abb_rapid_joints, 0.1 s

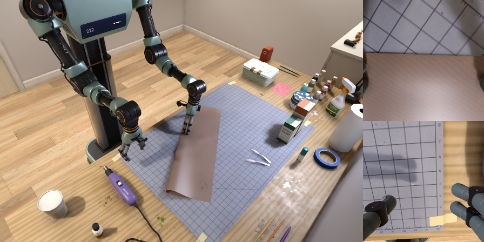R joints 21 -8 79 -8 -101 92, 530 -182 92, 0 0 -100, -1 -100 0, 62, tips 0 -40 146, 12 40 147, -12 39 147. L joints 22 -4 65 0 -92 -55, 511 184 16, -9 -7 -99, -54 84 -1, 126, tips 0 74 145, 12 -73 146, -12 -73 147. Torso joints 797. Camera 1114 -515 916, -49 52 -70, 70 71 4
T_ROB_R: MoveAbsJ [21.2,-7.9,79.3,-7.8,-100.7,92.1], vmax, fine, tool0;
T_ROB_R: g_MoveTo 62.3;
T_ROB_R: Set_thumb [0.0,-40.1,145.8];
T_ROB_R: Set_index [11.5,39.7,147.1];
T_ROB_R: Set_middle [-11.5,38.8,146.8];
T_ROB_L: MoveAbsJ [21.9,-4.4,64.8,0.0,-91.7,-55.2], vmax, fine, tool0;
T_ROB_L: g_MoveTo 126.1;
T_ROB_L: Set_thumb [0.0,74.5,145.4];
T_ROB_L: Set_index [11.5,-72.8,146.4];
T_ROB_L: Set_middle [-11.5,-72.9,146.8];
Set_torso [796.5];

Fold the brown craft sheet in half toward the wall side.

T_ROB_R: MoveAbsJ [21.3,-7.9,79.2,-7.8,-100.7,92.1], vmax, fine, tool0;
T_ROB_R: g_MoveTo 62.0;
T_ROB_R: Set_thumb [0.0,-40.1,145.9];
T_ROB_R: Set_index [11.5,39.7,147.2];
T_ROB_R: Set_middle [-11.5,38.4,146.7];
T_ROB_L: MoveAbsJ [21.8,-4.9,64.0,1.9,-92.3,-49.0], vmax, fine, tool0;
T_ROB_L: g_MoveTo 125.5;
T_ROB_L: Set_thumb [0.0,72.2,146.8];
T_ROB_L: Set_middle [-11.5,-72.0,147.3];
